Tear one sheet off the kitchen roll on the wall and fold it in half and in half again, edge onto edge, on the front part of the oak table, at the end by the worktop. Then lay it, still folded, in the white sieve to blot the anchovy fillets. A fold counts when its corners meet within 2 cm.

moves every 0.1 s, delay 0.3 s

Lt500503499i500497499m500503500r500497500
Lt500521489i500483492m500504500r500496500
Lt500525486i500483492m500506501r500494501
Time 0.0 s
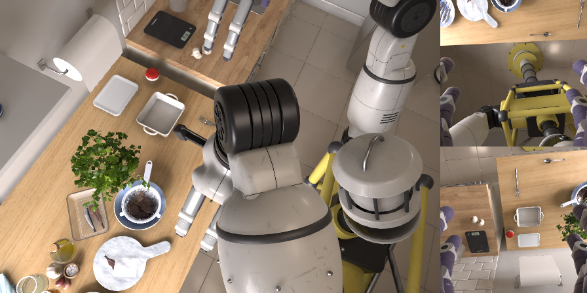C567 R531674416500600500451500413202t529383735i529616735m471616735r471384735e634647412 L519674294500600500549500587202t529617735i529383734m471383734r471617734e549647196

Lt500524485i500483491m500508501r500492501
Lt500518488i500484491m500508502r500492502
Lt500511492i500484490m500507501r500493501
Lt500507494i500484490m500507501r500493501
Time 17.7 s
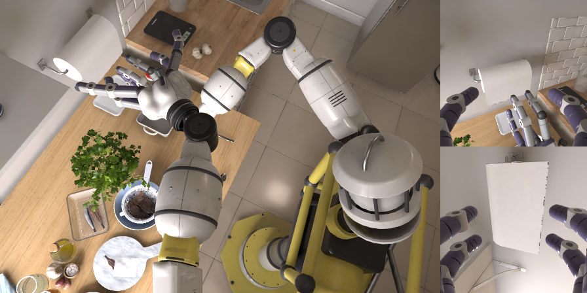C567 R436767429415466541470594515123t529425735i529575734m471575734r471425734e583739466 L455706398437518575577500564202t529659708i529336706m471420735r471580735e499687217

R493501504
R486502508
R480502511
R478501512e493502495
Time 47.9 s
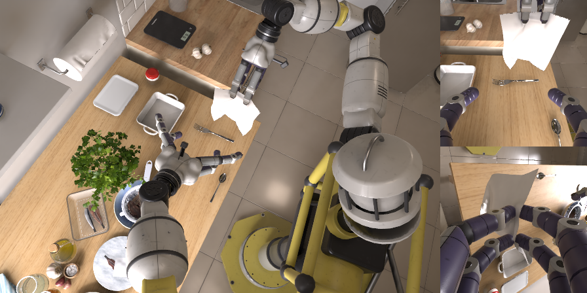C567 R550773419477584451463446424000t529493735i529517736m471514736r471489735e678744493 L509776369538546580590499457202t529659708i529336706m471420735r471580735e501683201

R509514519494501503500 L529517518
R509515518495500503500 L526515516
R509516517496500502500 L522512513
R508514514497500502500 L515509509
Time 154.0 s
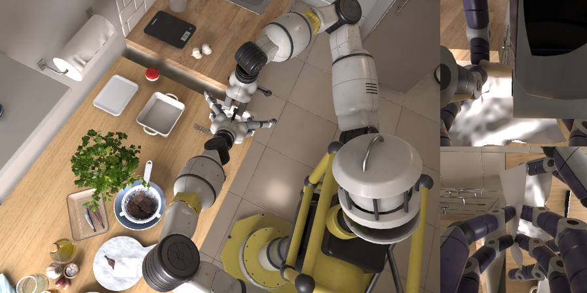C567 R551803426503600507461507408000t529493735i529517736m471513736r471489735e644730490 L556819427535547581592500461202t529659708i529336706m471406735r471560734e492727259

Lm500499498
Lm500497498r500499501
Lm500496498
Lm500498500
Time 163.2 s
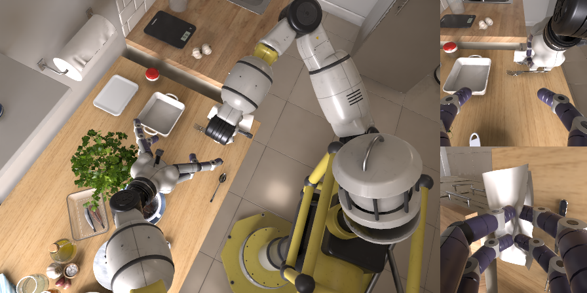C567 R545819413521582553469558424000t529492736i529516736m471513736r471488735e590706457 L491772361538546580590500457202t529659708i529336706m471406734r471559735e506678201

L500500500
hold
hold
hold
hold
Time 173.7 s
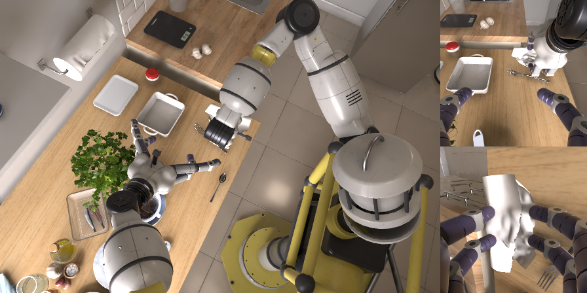C567 R543819410521582553469557424063t529452735i529541733m471542733r471449735e588706456 L489771360538547580590500457202t529659708i529336706m471406734r471559735e506677201

Ri500523502m500524502
Ri500523502m500524502
Ri500524502m500525503
Ri500525503m500525503
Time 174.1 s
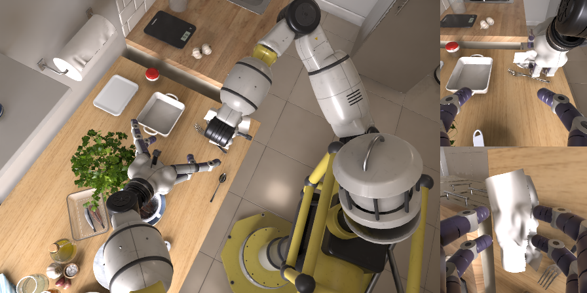C567 R544818410521582553469557424075t529446734i529546733m471547732r471445735e589706456 L489771360538547580590500457202t529659708i529336706m471406734r471559735e506677201

Ri500525503m500526503
Ri500526503m500527503
Ri500527503m500527503
Ri500528503m500528503
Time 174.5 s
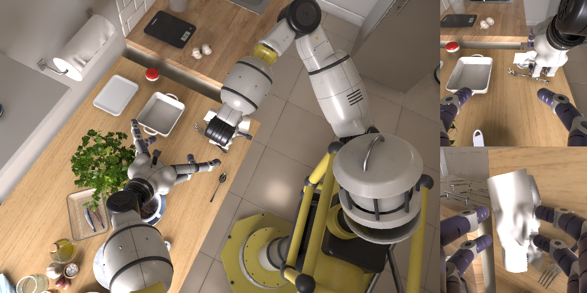C567 R544818410521583552469556423078t529446734i529549733m471550732r471445735e589706456 L489771360538547580590500457202t529659708i529336706m471406734r471559735e506677200

Rm500528503
Ri500529502m500529503
Ri500529502m500529503
R499509499i500530502m500530503
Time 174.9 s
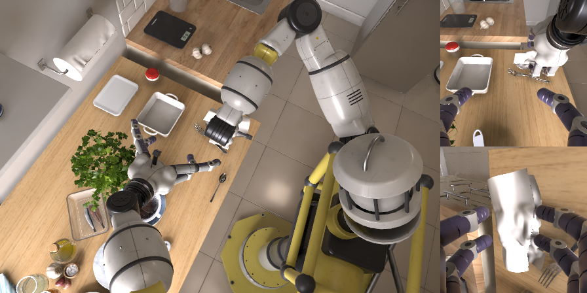C567 R543818410520583552469556423079t529446734i529551733m471551733r471445735e589706456 L489771360538547580590500457202t529659708i529336706m471406734r471559735e506677200

R499508498
R499508497i500529502m500530502
R499508497e490499491
R498507496
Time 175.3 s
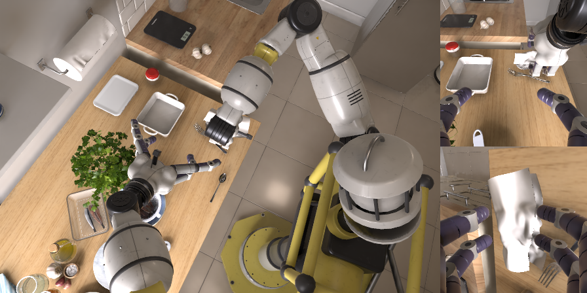C567 R543817410520583552469556423082t529446734i529553734m471553734r471445735e589706456 L489771360538547580590500457202t529659708i529336706m471406734r471559735e506677200

R498506496
R499505497i500523501
R499504497i500521501m500522500
R499504497i500518501m500520500
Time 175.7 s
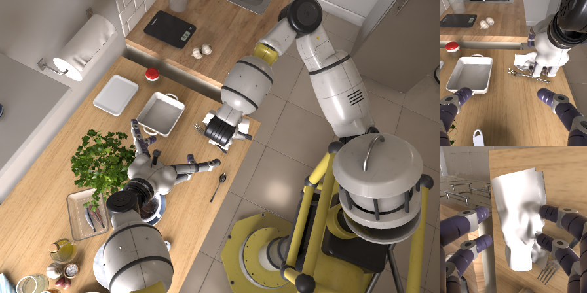C567 R543816409520583552469556423086t529446734i529557735m471557735r471445735e589704455 L489771360538547580590500457202t529659708i529336706m471406734r471559735e506677200

R499503497i500515501m500516500
R499501497i500512500m500512500
R499499497i500509500m500509500
R499498497i500504500m500504500
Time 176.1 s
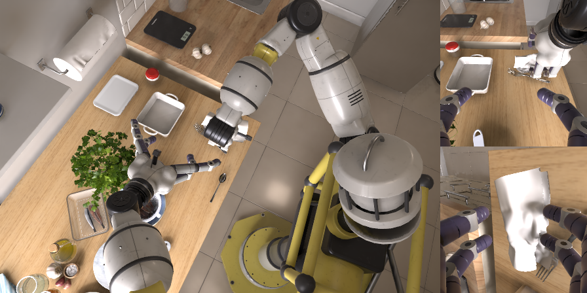C567 R542815407520583552469556423093t529446734i529564736m471565736r471445735e588704454 L489771360538547580590500457202t529659708i529336706m471406734r471559735e506677201

R498497497i500499500m500500501
R499489498500500500500i500495500m500495501
R499479499497502501500i500487499m500487499
R501468500493504503500i500487499m500486499e528489513
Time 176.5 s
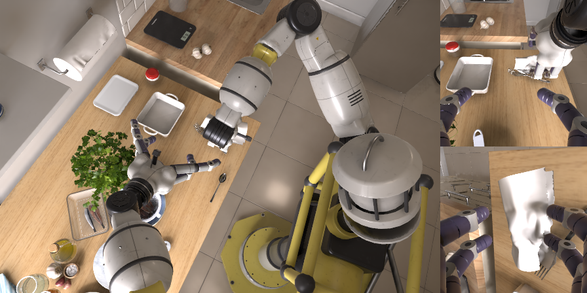C567 R542814406521583552469556423099t529446734i529571736m471571736r471445735e588703453 L489771360538547580590500457202t529659708i529336706m471406734r471559735e506677200

R503458501489505505500i500490499m500489499e541488520
R511462503486504506500
R520475506485502507500
R526488510485501507500
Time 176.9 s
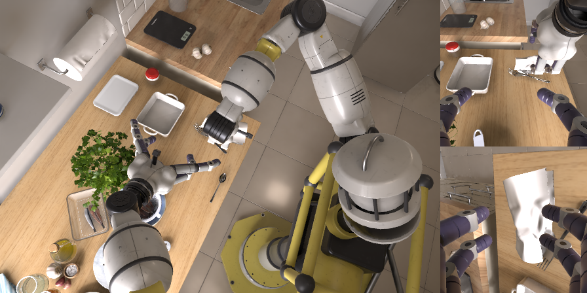C567 R542805405520585548466552422088t529446734i529560735m471560735r471445735e593700455 L489771360538547580590500457202t529659708i529336706m471406734r471559735e506677200

R528492511484501507500e567519537
R529493510484501507500e570521533
R529494509485500507500e567529530
R527495509485500507500e564537526
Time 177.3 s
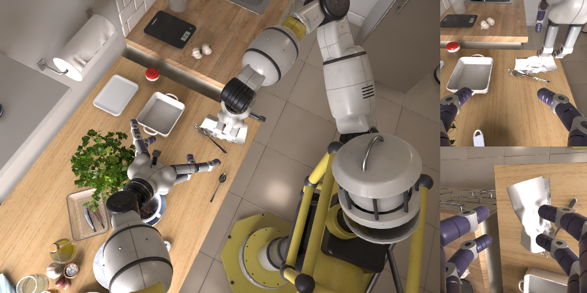C567 R547794406513594530460533415084t529446734i529555735m471555735r471445735e617703471 L489771360538547580590500457202t529659708i529336706m471406734r471559735e506678200

R527495510485501506500
R528495510485501506500
R528495509485500506500
R527496510485500506500
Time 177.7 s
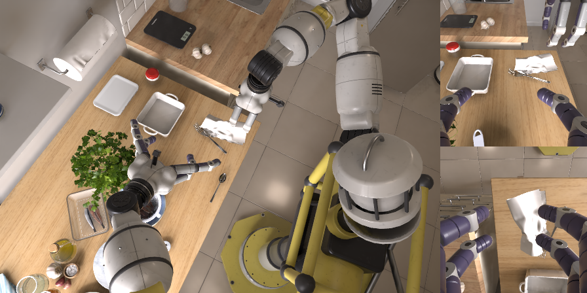C567 R560791410500600505458505410084t529446734i529555735m471555735r471445735e646715485 L489771360538547580591500458202t529659708i529336706m471406734r471559735e506677200

R527496509485500506500
R527499509485500506500
R525503509485500506500
R523508510485500506500
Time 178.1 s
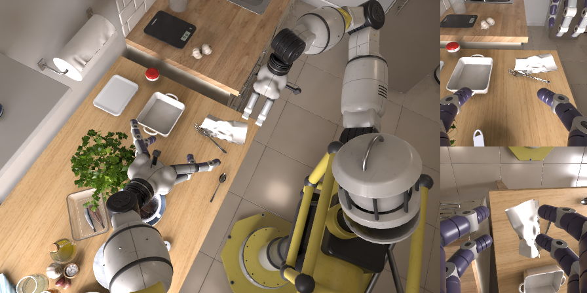C567 R571788413490598482458479411084t529446734i529555735m471555735r471445735e674737492 L489771360538547580591500458202t529659708i529336706m471406734r471559735e506678200

R521516510485500506500
R520522510485500506500e549556479
R519527511485500506500e545556475
R517528511485500507500
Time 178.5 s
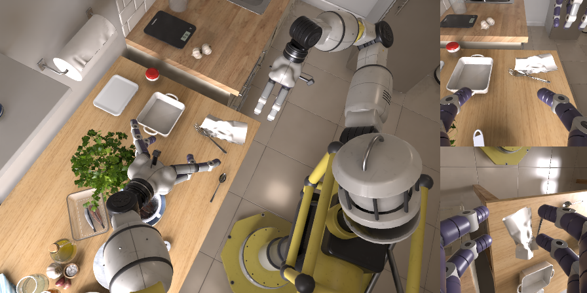C567 R582789417480590460462456419084t529446734i529555735m471555735r471445735e699761491 L489771360538547580591500457202t529659708i529336706m471406734r471559735e506678200

R518530510485500507500
R518530510485501507500e538545464
R518530510486501507500e534543463
R518530511486501507500e529539463
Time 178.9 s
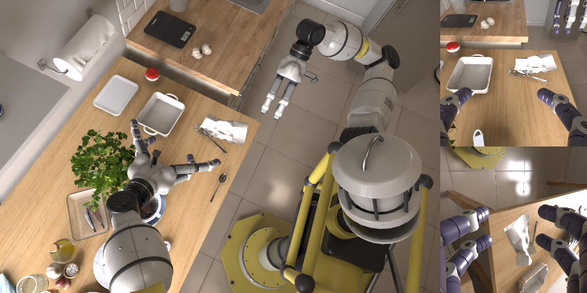C567 R589799420471575440468434432084t529446734i529555735m471555735r471445735e720786480 L489771360538547580590500457202t529659708i529336706m471406734r471559735e506678200

R518530510485500507500e524533466
R517530510486500507500e520530468
R517531510486500506500e516528470
R516528509487500506500e511524474
